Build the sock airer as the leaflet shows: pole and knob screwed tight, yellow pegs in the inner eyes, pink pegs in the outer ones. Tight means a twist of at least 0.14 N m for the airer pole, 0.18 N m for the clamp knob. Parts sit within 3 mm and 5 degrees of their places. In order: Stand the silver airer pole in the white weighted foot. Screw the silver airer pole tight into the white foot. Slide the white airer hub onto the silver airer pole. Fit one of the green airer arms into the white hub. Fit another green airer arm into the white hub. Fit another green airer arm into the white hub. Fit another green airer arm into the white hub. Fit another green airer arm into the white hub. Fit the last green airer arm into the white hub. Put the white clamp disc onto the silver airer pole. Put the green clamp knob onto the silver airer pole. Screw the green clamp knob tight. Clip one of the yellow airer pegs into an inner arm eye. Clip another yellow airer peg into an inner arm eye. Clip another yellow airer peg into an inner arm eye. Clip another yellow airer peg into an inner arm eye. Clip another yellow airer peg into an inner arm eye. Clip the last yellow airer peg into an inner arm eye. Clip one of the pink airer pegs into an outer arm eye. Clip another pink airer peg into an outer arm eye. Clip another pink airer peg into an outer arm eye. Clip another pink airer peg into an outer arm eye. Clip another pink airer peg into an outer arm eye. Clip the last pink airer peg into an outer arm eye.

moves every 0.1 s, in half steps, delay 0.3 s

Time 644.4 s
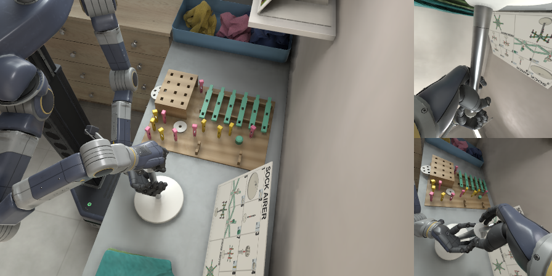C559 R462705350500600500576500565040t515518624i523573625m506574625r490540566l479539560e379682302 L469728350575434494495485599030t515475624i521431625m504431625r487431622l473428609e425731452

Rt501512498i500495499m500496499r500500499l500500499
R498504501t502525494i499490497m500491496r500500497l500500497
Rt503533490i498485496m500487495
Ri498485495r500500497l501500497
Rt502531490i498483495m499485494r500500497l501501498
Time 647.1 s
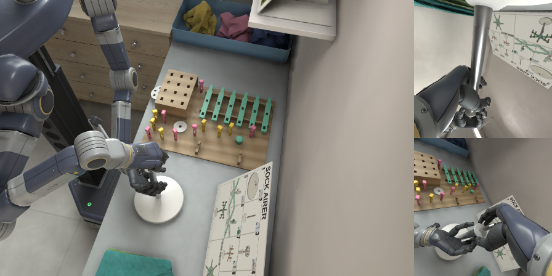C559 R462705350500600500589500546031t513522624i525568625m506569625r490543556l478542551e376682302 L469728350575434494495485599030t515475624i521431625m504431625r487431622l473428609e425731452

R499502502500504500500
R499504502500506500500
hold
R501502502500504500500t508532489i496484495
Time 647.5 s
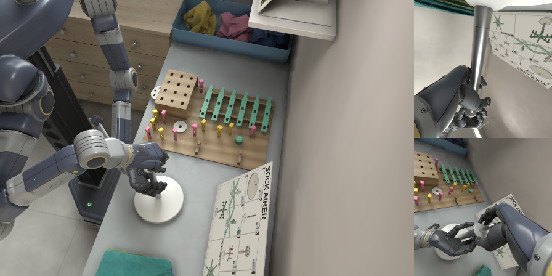C559 R462705350500600500590500544031t514522624i525568625m506568625r490543556l478542551e376680302 L469728350575434493495485599030t515475624i521431625m504431625r487431622l473428609e425732453

R501502502500506500500
hold
R500504500499506498500
hold
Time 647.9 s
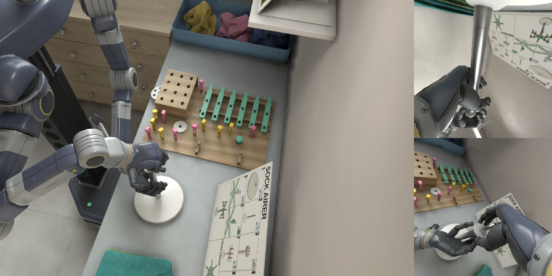C559 R462705350500600500591500541032t513522624i524568625m506568625r490543556l478542551e376680302 L469728350575434494495485599030t515475624i521431625m504431625r487431622l473428609e425732453

R498502501500506500500
hold
R501502502498506501500
hold
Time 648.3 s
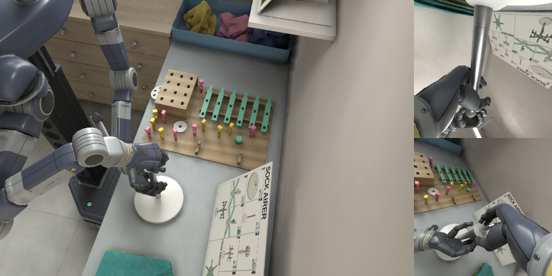C559 R462705350501600500592499538032t514522624i523568625m505568625r490543556l478542551e375680302 L469728350575434494495485599030t515475624i521431625m504431625r487431622l473428609e425732453

R500504500500504500500
R500504500500506500500
R499500502500500500500t509532489
hold
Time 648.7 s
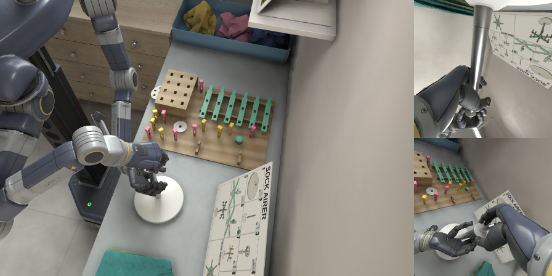C559 R462705350500600500594500535032t514522624i523568625m505568625r490543556l478542551e376680302 L469728350575434494495485599030t515475624i521431625m504431625r487431622l473428609e425732453

R501502502
hold
hold
Rt505520495i499490497m500491497 Lt500507500i500494500m500493500r500493500l500493500
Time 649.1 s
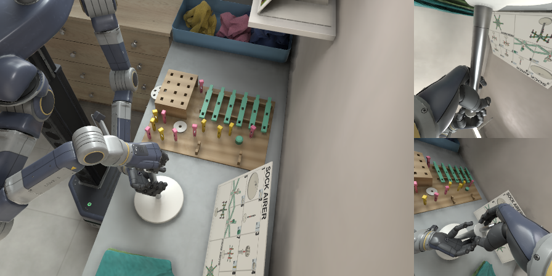C559 R462705350500600500593500536032t515522624i523568625m505568625r490543556l478542551e375680302 L469728350575434494495485599030t515475624i521431625m504431625r487431622l473428609e425732453

Rt501503500i500498500m500498500 Lt500515500i500485500m500485500r500485500l500485500
Rt500499500i500501500m500501500 Lt500522500i500478500m500482500r500483501l500482499
R499502502t500498500i499503500m500503500 Lt500526500i500475500m500479501r500479500l500481496
Rt501497500i499504500m500504500 Lt501521499i500480500m500477500r500476499l500485494
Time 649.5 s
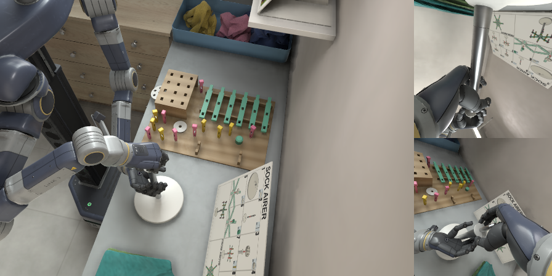C559 R462705350500600500593500536032t515521624i524569625m505568625r490543556l478542551e376680302 L469728350575434494495485599037t515479625i521427625m504427625r487427622l473424610e425732453

Rt501495500i500506500m500506500r500499501l500499501 Lt501514498r500482499l499488494
Rt501488500i500513500m500513500r500499502l500500503 Li500494499m500490499l499493496
Rt500486500i501516500m501516500r500498506l500499504 Ll499494497
Rt500490500r500499504l501498506
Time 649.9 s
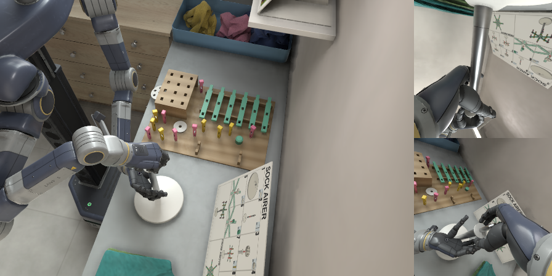C559 R462705350500600500594500535040t515518624i523572625m505572625r490543556l478542551e376680302 L469728350575434494495485599094t515508624i521398625m504399626r487398622l473402606e425732453

Rr500499507
Rt500499500r500499505l500500502
Rr500499503l500500502
Rr500500502
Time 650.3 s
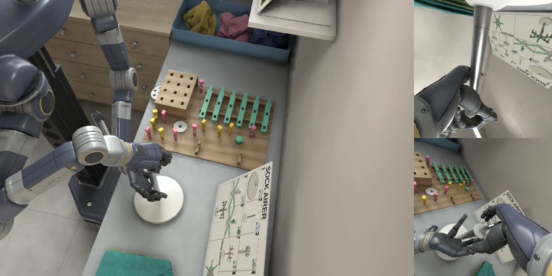C559 R462705350500600500594500535069t515504625i524588626m506588625r490541561l478540557e376680302 L469728350575434494495485599096t516511623i521395624m504393625r487393622l472396603e425732453

hold
Rl501499501
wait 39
R499494502 L494498502
R499476502 L481492499
R499454502 L462484497
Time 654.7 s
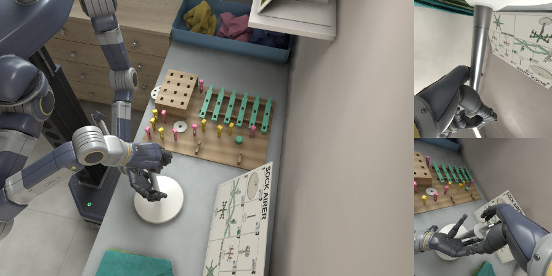C559 R462705350500600500594500535070t515504625i524589626m506589625r490540566l479539560e376680302 L469728350575434494495485599096t516512623i521395624m504393625r487393622l472396602e425732453

R501428502498498501500 L442474494
R497418490498494501500e518446489 L429464493501502502500
R492428465500484500500 L422460498500504506500
R488448437502476499500 L434462509500508515500
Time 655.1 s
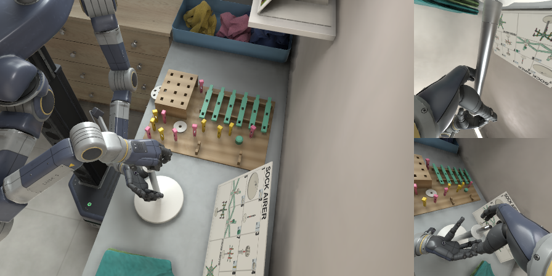C559 R462699350500600500594500535070t515504625i524589626m506589625r490540566l479539560e377677301 L465725349575434494495485599096t516512623i521395624m504393625r487393622l472396602e424732453

R487470420502470499500 L464476527499512525500
R489486414500466500500 L494488543498516530500
R489492412498466501500e498504501 L506492550499516532500
R487494420498468501500 L508492550499516532500
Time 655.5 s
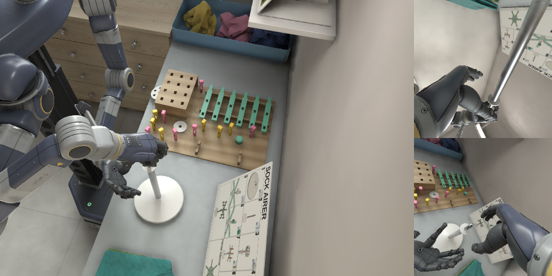C559 R461683342501600500589500545070t515504625i524589626m506589625r490540566l479539560e378670299 L450717349578438491499484599096t516512623i521395624m504393625r487393622l472396602e420732455

R489496441498476501500 L508492548499518532500
R494500464498484501500 L508492548499518532500
R497502484 L508492550499516532500
L506494548499516532500
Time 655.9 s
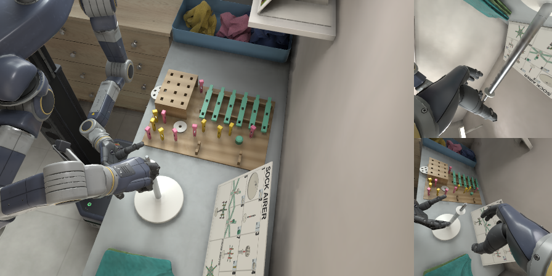C559 R458680323501600500575499566070t515504625i524589626m506589625r490540566l479539560e377673300 L450715358589459481515486598096t516512623i521395624m504393625r487393622l472396602e418735470

L506494548499516534500
L508494548499514532500
L511494547495508533500
L512496542491500532500
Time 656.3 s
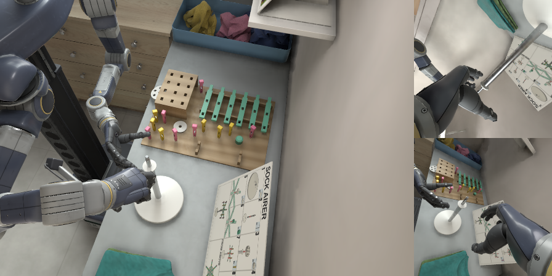C559 R457680318501600500570500571070t515504625i524589626m506589625r490540566l479539560e379672300 L452714368593482468531493595096t516512623i521395624m504393625r487393622l472396602e414735484

R499502502 L510500533486490531500
L510504526484482530500
L509504524485480527500
L512504526485480527500
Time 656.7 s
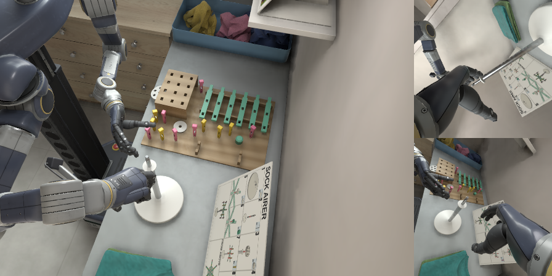C559 R457680318501600499570500571070t515504625i524589626m506589625r490540566l479539560e379672300 L454713378593503462538505593096t516512623i521395624m504393625r487393622l472396602e410733495

L512504528485480527500
L513504530485480527500
L510504528485480527500
L510504528485482527500
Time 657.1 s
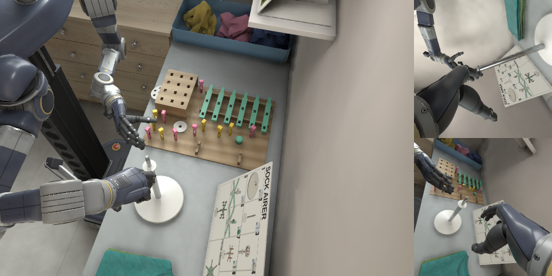C559 R457680318501600499571500571070t515504625i524589626m506589625r490540566l479539560e379672300 L456714384594520474521523595096t515512623i521395624m504393625r487393622l472396602e410733495

L512502528485482527500
L512502528485480527500
L510502526485480527500
L512502528485480527500
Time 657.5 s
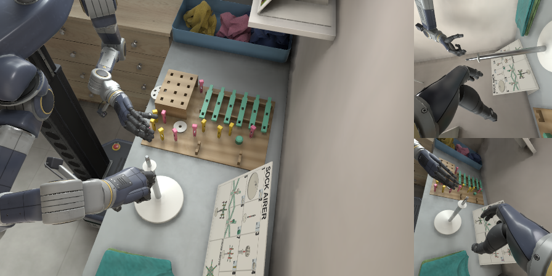C559 R457680318501600499571500571070t515504625i524589626m506589625r490540566l479539560e379672300 L459715390591538484502536593096t516512623i521395624m504393625r487393622l472396602e409733495

L513504530483482528500
L513502530483482528500
L513502530485480527500
L512502528485480527500
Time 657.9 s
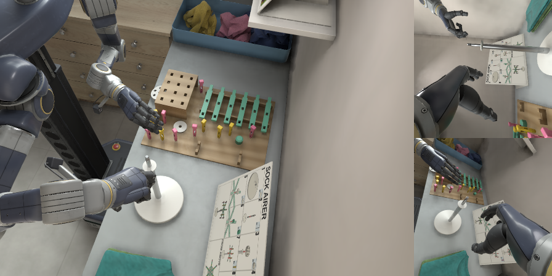C559 R457680318501600499571500571070t515504625i524589626m506589625r490540566l479539560e379672300 L462715396583555492479545587096t516512623i521395624m504393625r487393622l472396602e409733493

L512504528485482527500
L513504530485482527500
L513502530485480527500
L513504530485480527500
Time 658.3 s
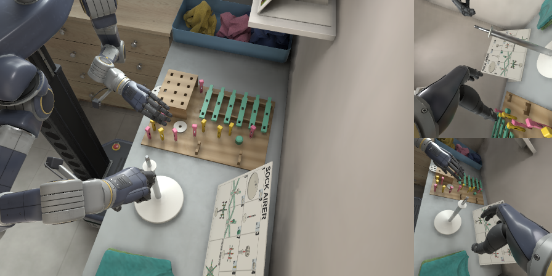C559 R457680318501600499571500571070t515504625i524589626m506589625r490540566l479539560e379672300 L464716402571571495458548577096t515512623i521395624m504393625r487393622l472396602e409734491

L511506532486478525500
L509508537488476522500
L502512541489472518500
L496514545489468514500
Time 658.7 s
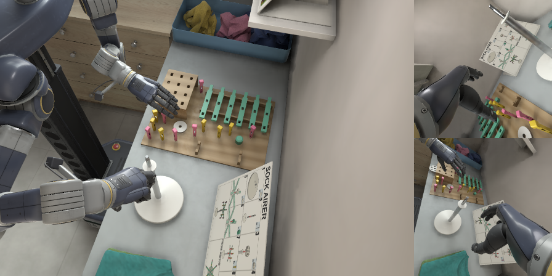C559 R457680318501600499571500571070t515504625i524589626m506589625r490540566l479539560e379672300 L466717408555583495437545563096t515512623i521395624m504393625r487393622l472396602e409734488

L493512546491466513500
L493512546491466513500
L494514545491466513500
L495516547491466513500
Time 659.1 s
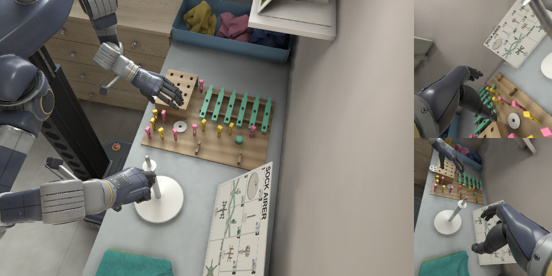C559 R457680318501600499571500571070t515504625i524589626m506589625r490540566l479539560e379672300 L467719417543590497420540544096t515512623i521395624m504393625r487393622l472396602e409734489

L493514548491466513500
L493514548491468513500e502502501
L495514547493468512500
L495514547493466512500
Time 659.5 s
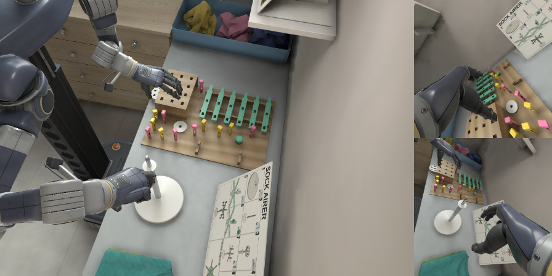C559 R457680318501600499571500571070t515504625i524589626m506589625r490540566l479539560e379672300 L465721427535594500408534519096t515512623i521395624m504393625r487393622l472396602e408734490

L497514547491466513500
L496516549491466513500
L494516550491466511500
L491518546490466509500
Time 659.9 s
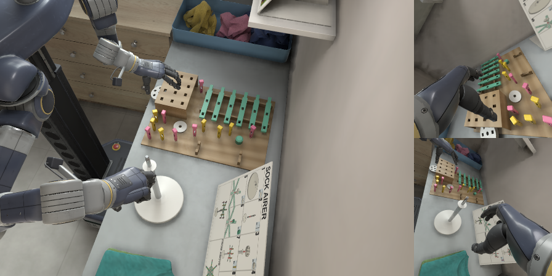C559 R457680318501600499571500571070t515504625i524589626m506589625r490540566l479539560e379672300 L464724437525597501403525493096t515512623i521395624m504393625r487393622l472396602e408734490

L485520540490466503500
L479522535489466499500
L476526532488466495500
L476528532488466493500e451474539
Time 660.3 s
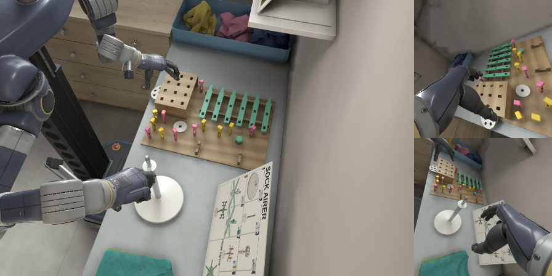C559 R457680318501600499571500571070t515504625i524589626m506589625r490540566l479539560e379672300 L462727448517599499407515466096t515512623i521395624m504393625r487393622l472396602e404733492

L474528533488466495500e436468531
L474526533488466495500e430464523
L474526533488466493500e424460518
L475528534488466493500e420456511
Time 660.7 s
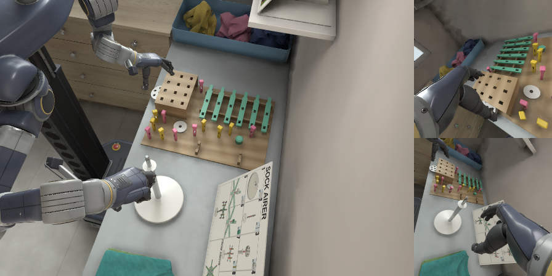C559 R457680318501600499571500571070t515504625i524589626m506589625r490540566l479539560e379672300 L458732455520598495420514442096t515512623i521395624m504393625r487393622l472396602e397729500

L475528534486466496500e420452505
L474526533486466496500
L474526533488466493500
L476526532488468493500
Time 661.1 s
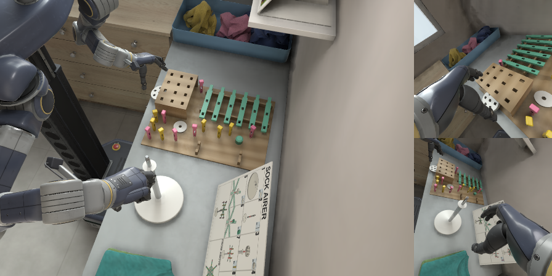C559 R457680318501600499571500571070t515504625i524589626m506589625r490540566l479539560e379672300 L452737462527596492438511422096t515512623i521395624m504393625r487393622l472396602e380720504

L479524527488470495500
L481520520491476496500
L486516517495482497500
L491510513498488499500
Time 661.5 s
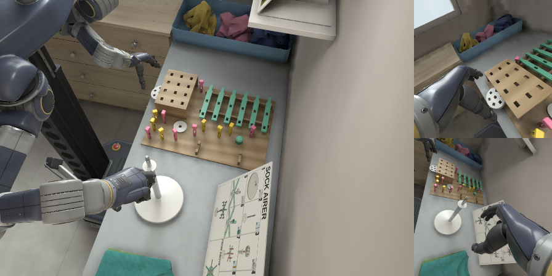C559 R457680318501600499571500571070t515504625i524589626m506589625r490540566l479539560e379672300 L447742469533594490460504408096t516512623i521395624m504393625r487393622l472396602e369710507

hold
hold
hold
hold
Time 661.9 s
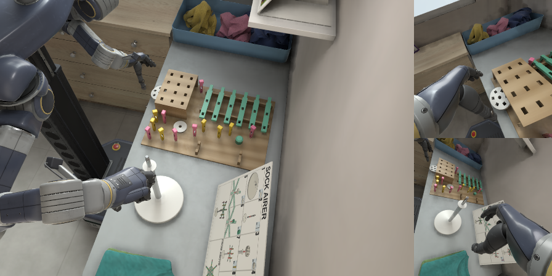C559 R457680318501600499571500571070t515504625i524589626m506589625r490540566l479539560e379672300 L444745472537593491474500403096t515512623i521395624m504393625r487393622l472396602e365706507

L500504500
hold
L502504499
hold
L500504500
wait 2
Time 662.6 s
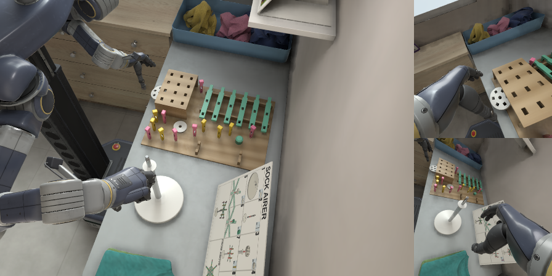C559 R457680318501600499571500571070t515504625i524589626m506589625r490540566l479539560e379672300 L444745472537593491475500403096t515512623i521395624m504393625r487393622l472396602e365707506

hold
Li501499500m501500500r500516501l500505503
Li502499500m502500500r500544492l502529507
Lm502500500r502562465l506558492
Lm502500500r503547448l507558463
Lr502521458l504532454
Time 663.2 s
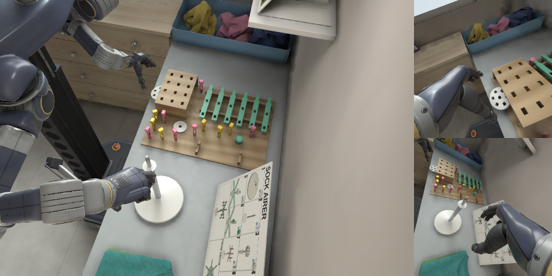C559 R457680318501600499571500571070t515504625i524589626m506589625r490540566l479539560e379672300 L444745472537593491475500403096t515512623i522395624m504393625r487404623l472399604e365707506

Ll500507467
Ll500500489
Lr500499496l501499495
L502510499r500500498l501500498
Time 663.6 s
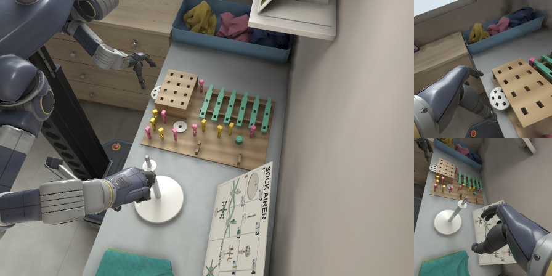C559 R457680318501600499571500571070t515504625i524589626m506589625r490540566l479539560e379672300 L444745472537593491475500403096t515512623i523395625m506393625r490461571l478462568e365707506

L504520499r500500498
L510534499r500500499
L514544498498498501500r500499499
L517550495
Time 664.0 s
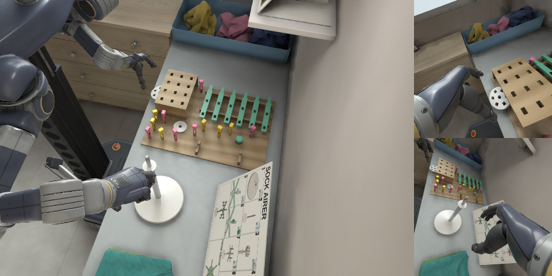C559 R457680318501600499571500571070t515504625i524589626m506589625r490540566l479539560e379672300 L445746472536593491475500403096t516512623i523395625m506393625r490460567l479461560e365707506

L517550495
L517550495
L517552495
L517552495
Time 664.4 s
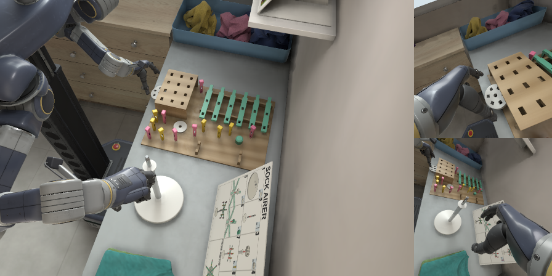C559 R457680318501600499571500571070t515504625i524589626m506589625r490540566l479539560e379672300 L448755471536593490475500403096t516512623i523395625m506393625r490460566l479461560e366710503

L519550494
L515540496
L508530498
L504516499
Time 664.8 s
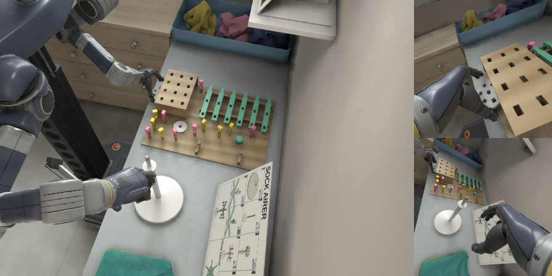C559 R457680318501600499571500571070t515504625i524589626m506589625r490540566l479539560e379672300 L452766470536593490475499403096t516512623i523395625m506393625r490460566l479461560e368714500

hold
L499504502
hold
Lt500498501i500503501m500503500
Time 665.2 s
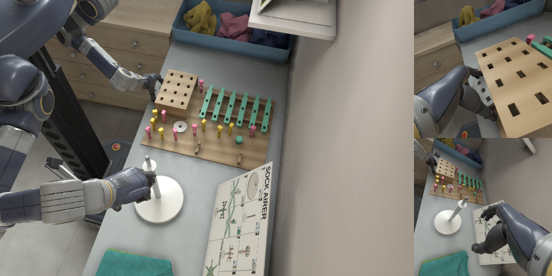C559 R457680318501600499571500571070t515504625i524589626m506589625r490540566l479539560e379672300 L454771469536593490475499403096t516512623i523395625m506393625r490460566l479461560e370716498

Lt499496501i500505501m500505500
Li500505501
Lt500493501i501502500m500505500
Li501498499m500505500
Lt500495500i501496498m500505500
Lt500497500i500491498m500505500
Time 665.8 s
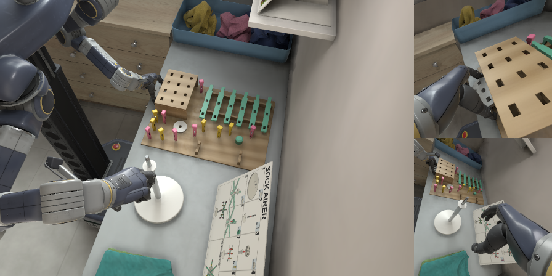C559 R457680318501600499571500571070t515504625i524589626m506589625r490540566l479539560e379672300 L454771469536593490475499403093t515508624i523403627m506398625r490460566l479461560e370716498

Lt500497500m500505500
Lt500496500m500505500
Lm500505500
Lt500499500m500505500
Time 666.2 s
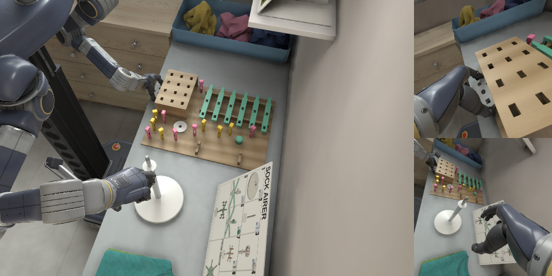C559 R457680318501600499571500571070t515504625i524589626m506589625r490540566l479539560e379672300 L454771469536593490475499403084t515502625i524403627m506404625r490460566l479461560e370716498

Lt500495501i500501501m500503500r500500499l500499499
Lt500486501i500505502m500506500r500500497l500500498
Lt501477500i500510502m500510499l501500497
Lm500511499r500500497l501499497
Lt500481499m500514499r500500497l501499497
